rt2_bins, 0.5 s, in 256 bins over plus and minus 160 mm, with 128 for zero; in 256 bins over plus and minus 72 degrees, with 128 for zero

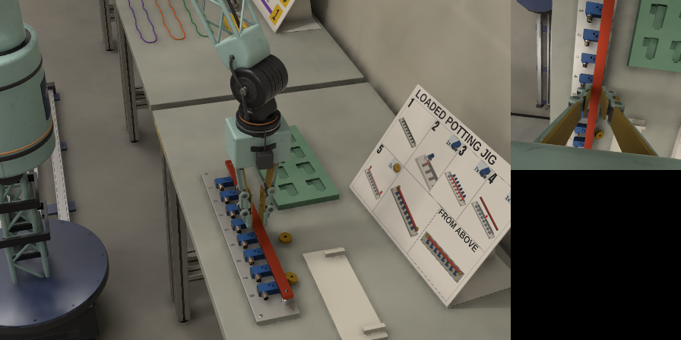R 549 -664 915, 0 0 -100, 100 -1 0, 21. Base. Camera 179 -1823 1957, 24 76 -60, 96 -29 2

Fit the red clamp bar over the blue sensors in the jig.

0 128 128 121 128 128 128 243 128 128 128
